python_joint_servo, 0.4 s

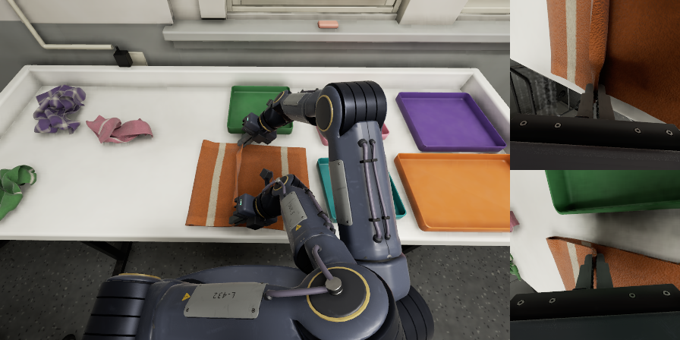R joints -19 65 -17 69 45 51 -16, 592 45 29, 2 63 -78, -4 -78 -63, 4. L joints 88 -81 123 111 22 59 22, 305 58 30, 3 63 -78, -3 -78 -63, 4. Torso joints 528. Base. Head 0 56. Camera 44 -1 680, 56 0 -83, 0 -100 0
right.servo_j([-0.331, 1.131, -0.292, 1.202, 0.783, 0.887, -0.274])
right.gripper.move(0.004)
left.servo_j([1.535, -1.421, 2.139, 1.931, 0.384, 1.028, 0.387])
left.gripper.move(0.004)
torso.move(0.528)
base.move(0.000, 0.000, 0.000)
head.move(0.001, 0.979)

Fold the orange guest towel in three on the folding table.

right.servo_j([-0.264, 1.135, -0.234, 1.206, 0.832, 0.894, -0.353])
right.gripper.move(0.002)
left.servo_j([1.535, -1.441, 2.184, 1.893, 0.308, 1.070, 0.478])
left.gripper.move(0.002)
torso.move(0.530)
head.move(0.000, 0.979)
